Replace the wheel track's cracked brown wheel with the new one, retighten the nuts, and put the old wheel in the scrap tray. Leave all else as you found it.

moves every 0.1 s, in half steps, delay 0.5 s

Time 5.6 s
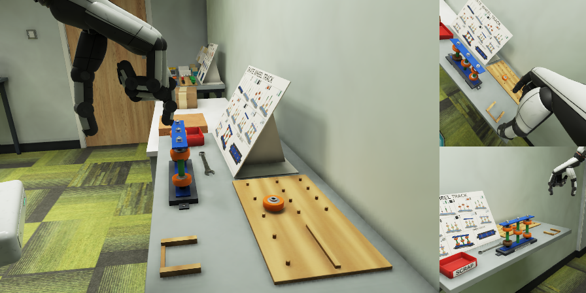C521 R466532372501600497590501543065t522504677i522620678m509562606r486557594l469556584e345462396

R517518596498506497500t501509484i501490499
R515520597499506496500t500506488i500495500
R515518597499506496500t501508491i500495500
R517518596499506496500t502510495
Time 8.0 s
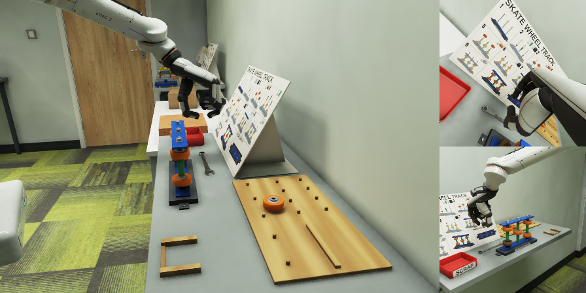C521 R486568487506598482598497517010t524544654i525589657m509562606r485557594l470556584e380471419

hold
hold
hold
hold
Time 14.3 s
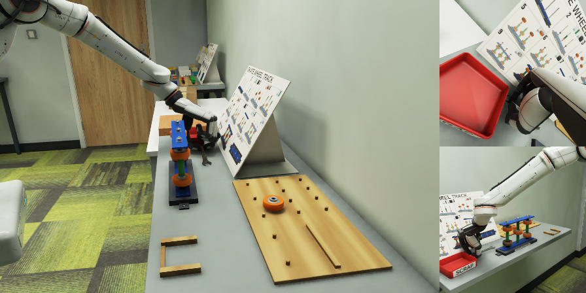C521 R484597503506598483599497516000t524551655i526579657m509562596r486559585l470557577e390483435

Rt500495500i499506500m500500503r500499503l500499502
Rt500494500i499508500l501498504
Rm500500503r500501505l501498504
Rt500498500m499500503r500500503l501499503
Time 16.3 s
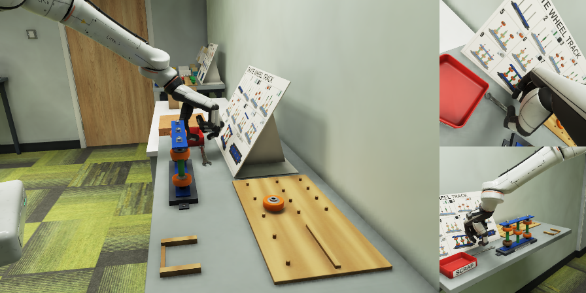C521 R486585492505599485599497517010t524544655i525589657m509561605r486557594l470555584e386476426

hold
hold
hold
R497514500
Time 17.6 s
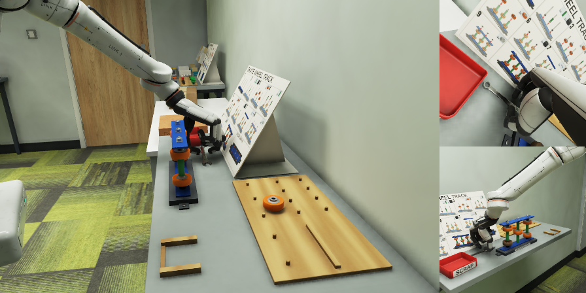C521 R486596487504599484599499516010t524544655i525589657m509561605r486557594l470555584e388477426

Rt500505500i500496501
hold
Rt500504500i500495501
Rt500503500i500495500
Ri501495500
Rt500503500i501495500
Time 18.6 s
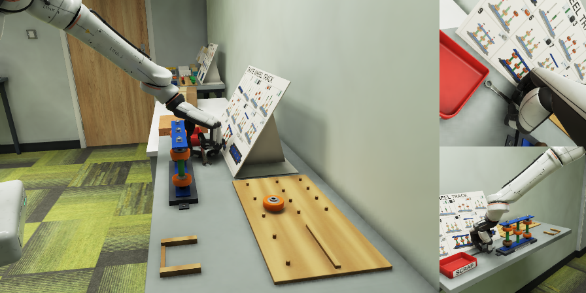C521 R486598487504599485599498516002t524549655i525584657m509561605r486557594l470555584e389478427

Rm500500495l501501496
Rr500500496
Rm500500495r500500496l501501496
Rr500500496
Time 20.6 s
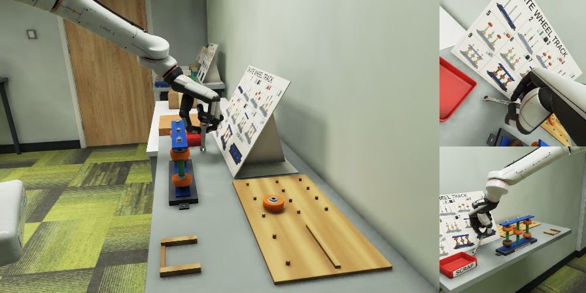C521 R486574487505599485599498516000t524552654i526579656m509562595r486559585l470558577e382472420

R499490382507494502500t500501500i500499500
R498496423t500502499i500497499m500500498r500501498l501500498
Rm500500496r500500496l501501496
Rm500500495r500500496
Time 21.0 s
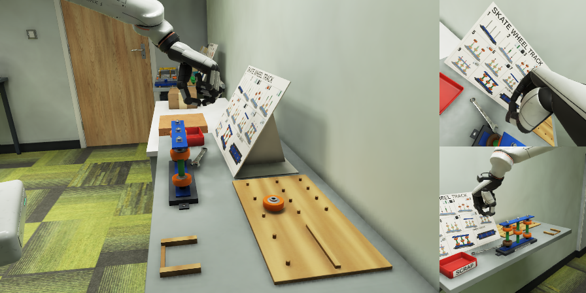C521 R486551476505599486598498518000t525556654i526576656m509562601r486557590l469556581e372466407

R499498498500500500500m500500496r500500496l500501497
Rm500500496r500501497l500500497
Rr500501497l500500498
hold
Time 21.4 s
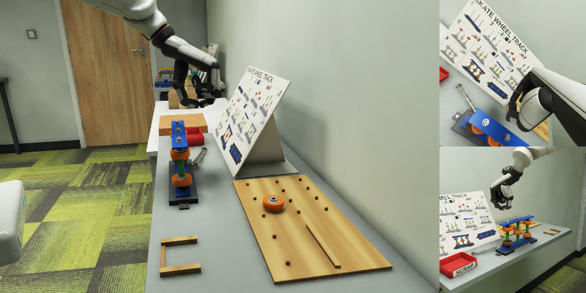C521 R486549457504600491598498521000t524557655i526575657m509562604r486557593l470556584e365463400

hold
R498498501
R499492508500504500500t500500499i500500499m499500501r500501500
R499490518500508500500t500494500i499507500m499500503r500500503l501500502
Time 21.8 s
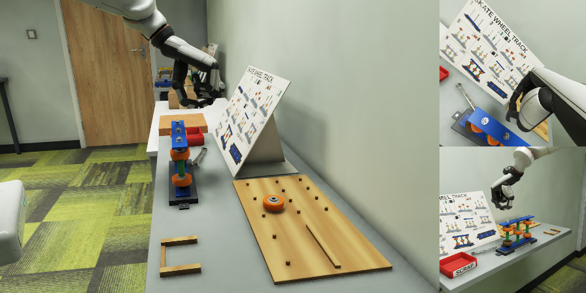C521 R486549457504600491598498521000t524557655i526575657m510562598r486558587l470557579e365463399

R499508534499512498500t500489500i499513500m499500507r500499507l501498504
R497532551499516498500t500489500i499513500m500500507l501498504
R494554571499524498500t500493500i499508500m500500503l500500503
R495568585499530496500m500500502l500500502
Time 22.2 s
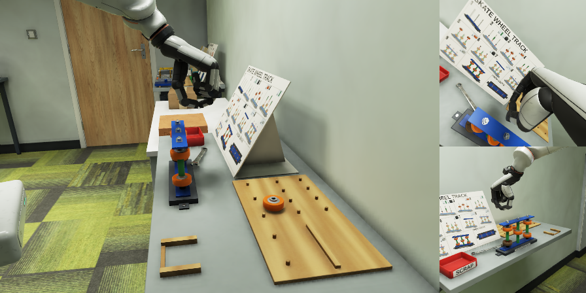C521 R486549457504600491598498521000t524557655i526575657m510562597r486558586l469557578e365463399

R495580588499530496500m500500501
R496588579499528496500l500500501
R497598558500520497500
R497600535500512497500
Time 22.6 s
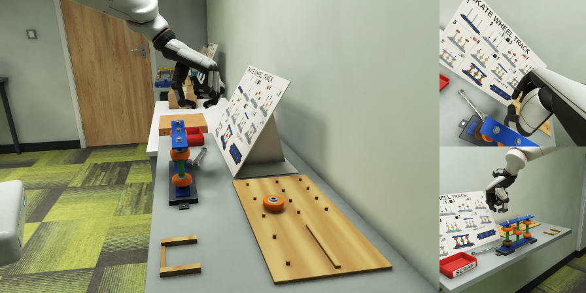C521 R485553466503599490600498510008t524546654i525588657m509562605r486557593l470555583e369464404

R497584515502506499500
R498562504
R499532498502500499500
hold
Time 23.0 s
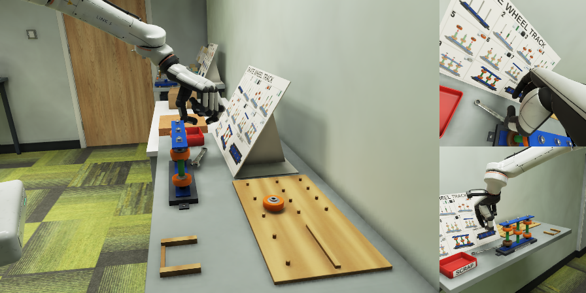C521 R485572485503599489599495487010t524544655i525590657m509562605r486557593l470555584e380471420

hold
hold
hold
R496514498
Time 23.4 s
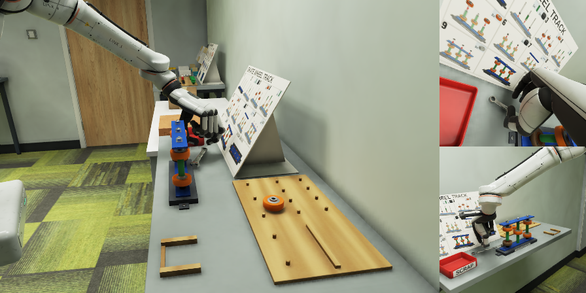C521 R484589488503599489598495483010t524544655i525590657m509562605r486557593l470555585e387478429

R493530498
R493536498
R496528501
R497522500
R499514498
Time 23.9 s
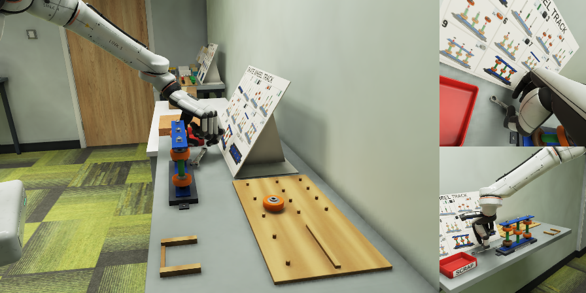C521 R484589489504599489598495483010t524544655i525590657m509562605r486557593l470555585e387478429

R500506497
hold
hold
Rt500505500i500495500
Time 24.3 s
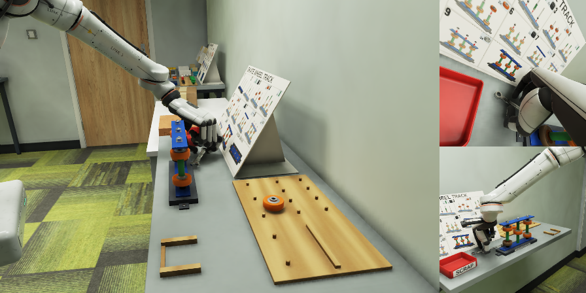C521 R483596489503599489598495483010t524544655i525590657m509562605r486557593l470555585e388480431

hold
Ri500495500
Rt500502500i501495500
Rt500502500i501495500
Rt500503500i500495500
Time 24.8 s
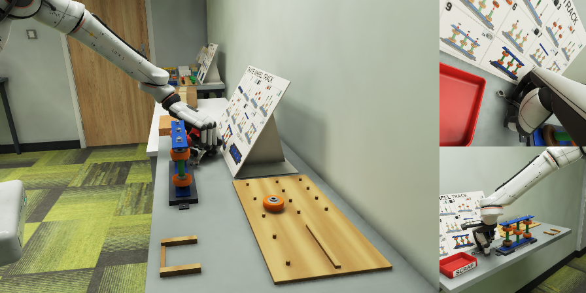C521 R484598489504599489598495483010t524544654i525589657m509562605r486557593l470555585e389480432

Rt500503500i499500500
Rt500500499i500499499m500500499
R498502497t501502498i501497498m500500496r500500496l501501497
Rm500499495l501501496
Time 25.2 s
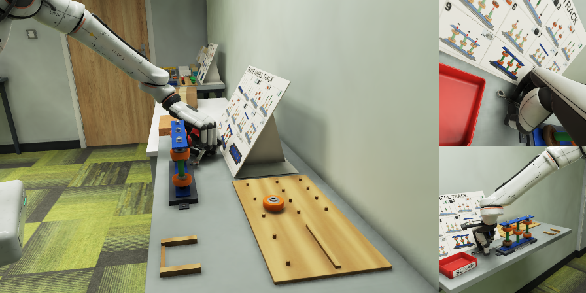C521 R484598489504599489598494483003t524549655i525584656m509562605r486557593l470555585e389480432

Rm500500495r500500496
Rm500500495r500500496l501501496
Ri500497500m500500496r500500496
Rm500500496r499501496l500501497
Rm500500496r499501496l500501497
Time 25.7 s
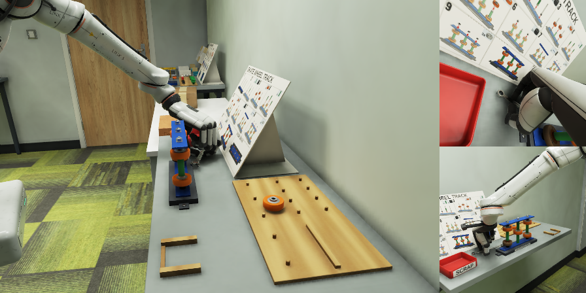C521 R484598489504599489598495483000t524550654i526581656m509562604r486557592l470556584e389480432

R498500501
R499498506t500503499m500501497r500502498l500501497
R500498510
R504498515
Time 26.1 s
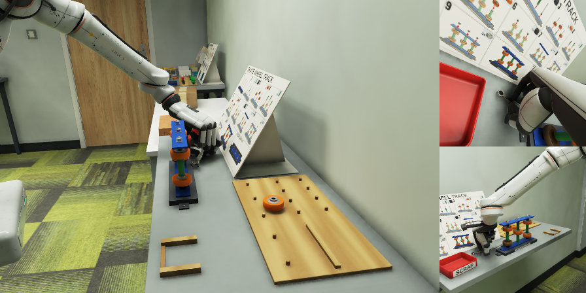C521 R484598489504599489598495483000t525550654i526581656m509562597r486557587l470557578e389480432

R506498523i500497499r500501499
R507498532
R510498538t500503500
R509498541m500501500
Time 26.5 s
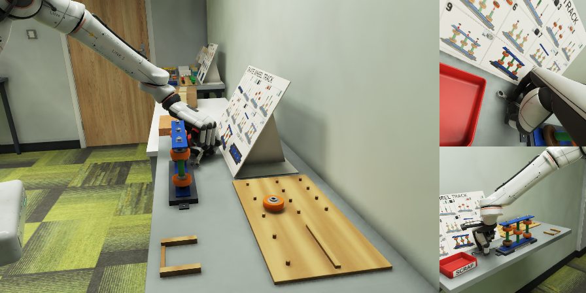C521 R484598489503599489598495483000t525550654i526580656m509562593r486558583l469558575e389480432

R507498532
hold
R500500500
R499498498
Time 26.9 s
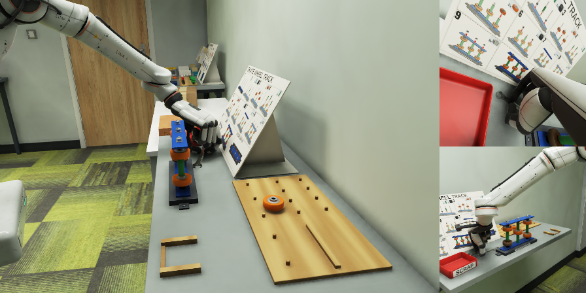C521 R485598495503599489598495483000t525551654i526580656m509563592r486560582l469559574e390483435

hold
Rt500501499i500498499
Rt500500499i500499500
Rt500499500i500501500
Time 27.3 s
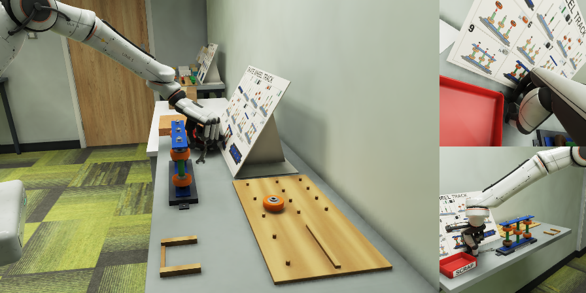C521 R486598502503599489598495483000t524552654i526580656m509563591r486560582l469559574e392487439

Rt500498500i500502500
Rt500497500i500503500
Rt500497500i499504500
Rt500495500i499507500m500499505r500498503l500499502
Rm500499508r500496505l500500505
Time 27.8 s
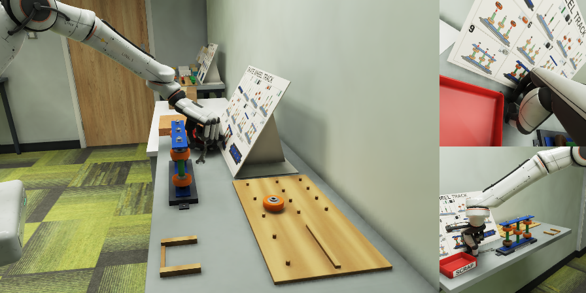C521 R486598502503599489598495483000t524551654i526580656m509563591r486560582l469559574e392487439

Rm500500509r500498509l500499505
Rm500499508
Rr500501505l500500502
Rm499500503r500500503l500500502
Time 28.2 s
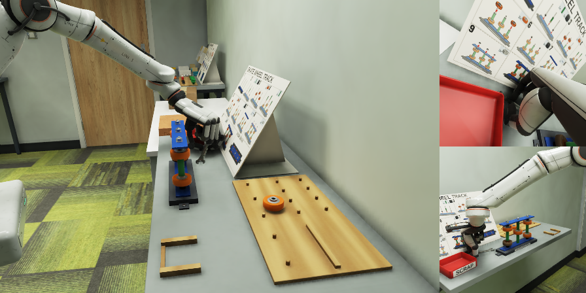C521 R486598502503599489598495483004t524548654i525584656m509564592r486560582l469559574e392487439

R500496497l500500502
Rl500500502
R500486497m500500501r500500501l501500502
R499468498
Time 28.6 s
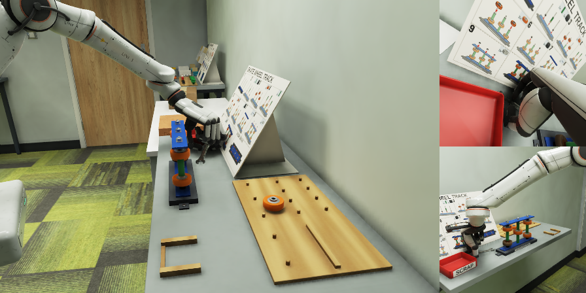C521 R486598502503599489598495483009t524544654i525589656m509562603r486557591l469557579e392487439

R497452490503500500500l501499501
R495448474507500499500l500499501
R494454459509500498500l500499501
R491468453512500499500
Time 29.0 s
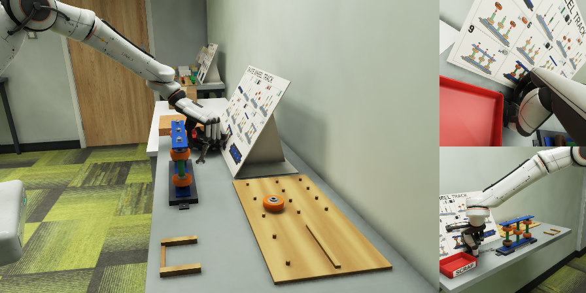C521 R486597502503599489598495483010t524544654i525589656m508562605r486557593l469558582e392487439

R492492458512500499500l501499501
R495518474507500499500
R497524490503500500500
R499514496
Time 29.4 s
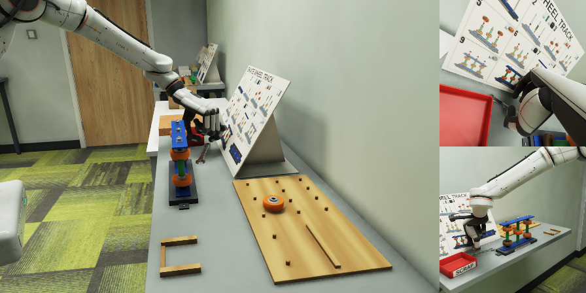C521 R486588498504600492598494483010t524544654i525589656m509562605r486557594l469557583e389482434

hold
hold
R496514495500498500500
R494530492500496500500
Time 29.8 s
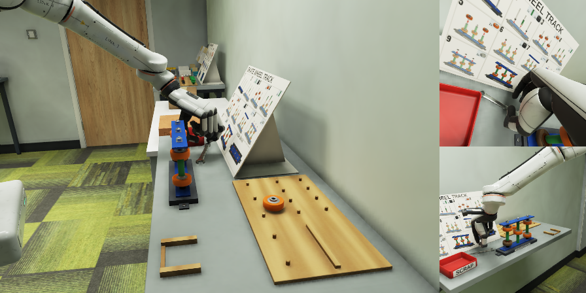C521 R485588492505600499598495483010t524544654i525589656m509562605r486557594l470556584e385476427

R494536492
R496526495500498500500
R499520498
R499516498
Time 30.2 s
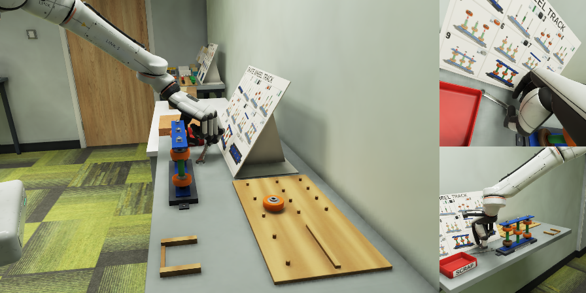C521 R485589492505600499598495483010t524544654i525589656m509562605r486557594l470556584e386476427

R499508498
hold
Rt500500501
hold
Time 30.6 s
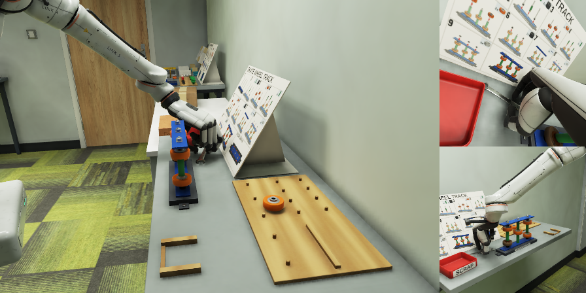C521 R484596491505600499599495485010t524544654i525589656m509562605r486557594l470556584e387478428

Rt500502501i500498501
Rt500504500i500495500
hold
Rt500504500i500495500
Ri500495500
Rt500502500
Rt500503500i500495500
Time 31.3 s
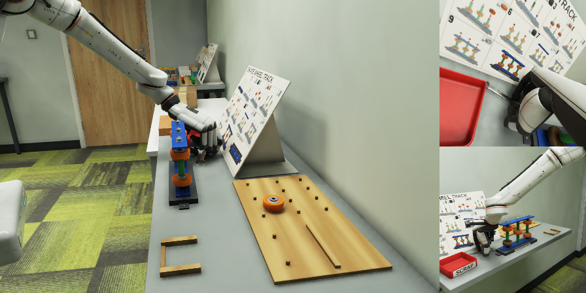C521 R484598491505600499599495485009t524545654i525589657m509562605r486557594l470556584e388478429

Rt500503500i500495500
Rt500504500
Rt500500499i500499499r500500499
R498502497t501502498i501497498m500500496r500500496l500500497
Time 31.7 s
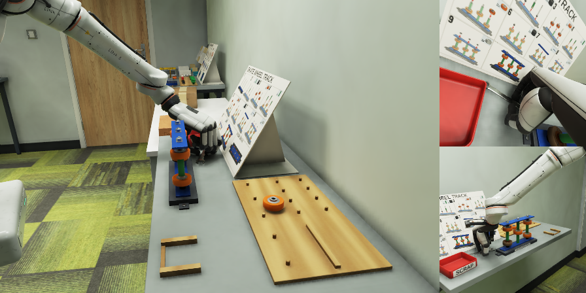C521 R484598491505600499599495485001t524550655i525584657m509562605r486557594l470556584e388478429

Rl501500496
Rt501503499i501496499m500500495r500500496
Rt500503499i500496499m500500495r500500496l501501496
Rr500500496
Rm500500496r499501496l500501497
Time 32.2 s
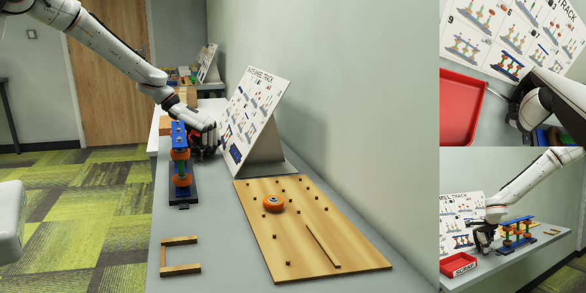C521 R484598491505600499599495485000t524552655i526581657m509562605r486557594l470556584e388478429

Rm500500496r499501496l500501497
R498500497
R498494497m500501497r500502498l500501498
R499488498
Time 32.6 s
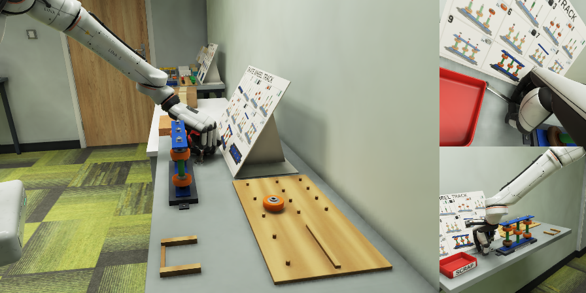C521 R484598491505600499599495485000t525552654i526580657m509562599r486557589l470556580e388478429

R499482498
R499478498t501504499i501496498m500501499r499502498l500500499
R500474497
R500472497
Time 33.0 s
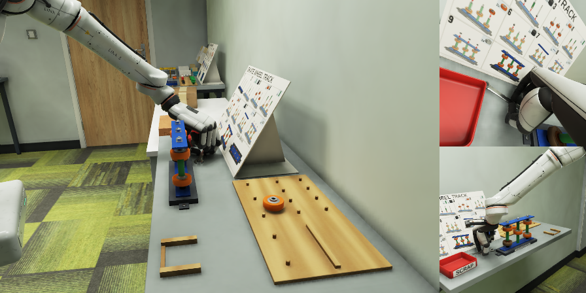C521 R484598491505600499599495485000t524552654i526580657m509562594r486557584l470558576e388478429

R500468500
R500466500
R499476498
hold
